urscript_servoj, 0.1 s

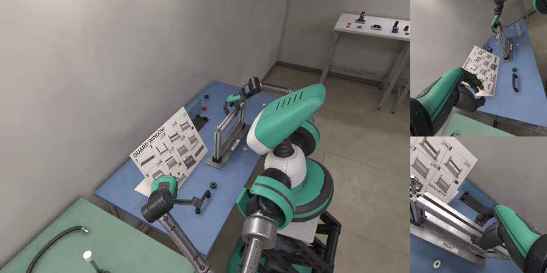R joints 17 89 27 133 83 -85 42, 447 -300 979, 0 -1 -100, 100 0 0, 25, tips 15 27 125, 24 66 125, 7 67 126, -10 43 56, -22 41 51. L joints 131 104 -75 113 136 -87 -35, 368 353 1074, 14 -22 -97, -51 82 -26, 16, tips 15 -31 124, 24 -62 125, 6 -62 125, -10 -41 66, -22 -39 60. Torso joints 135. Base. Camera 5 748 1791, 38 -65 -65, -87 -50 -1
servoj([0.3005, 1.5544, 0.4698, 2.3211, 1.4518, -1.4750, 0.7388]) # right
rq_move(189) # right
set_thumb([0.015, 0.027, 0.125]) # right
set_index([0.024, 0.066, 0.125]) # right
set_middle([0.007, 0.067, 0.126]) # right
set_ring([-0.010, 0.043, 0.056]) # right
set_little([-0.022, 0.041, 0.051]) # right
servoj([2.2808, 1.8180, -1.3085, 1.9692, 2.3671, -1.5223, -0.6037]) # left
rq_move(213) # left
set_thumb([0.015, -0.031, 0.124]) # left
set_index([0.024, -0.062, 0.125]) # left
set_middle([0.006, -0.062, 0.125]) # left
set_ring([-0.010, -0.041, 0.066]) # left
set_little([-0.022, -0.039, 0.060]) # left
set_torso([0.135])
set_base([0.000, 0.000, 0.0000])

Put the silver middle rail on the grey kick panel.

servoj([0.2583, 1.4505, 0.4383, 2.3704, 1.3356, -1.4871, 0.7376]) # right
rq_move(228) # right
set_thumb([0.017, 0.044, 0.120]) # right
set_index([0.023, 0.057, 0.123]) # right
set_middle([0.006, 0.058, 0.123]) # right
set_little([-0.021, 0.041, 0.051]) # right
set_index([0.024, -0.063, 0.125]) # left
set_little([-0.021, -0.039, 0.060]) # left
set_base([0.000, 0.000, -0.0004])
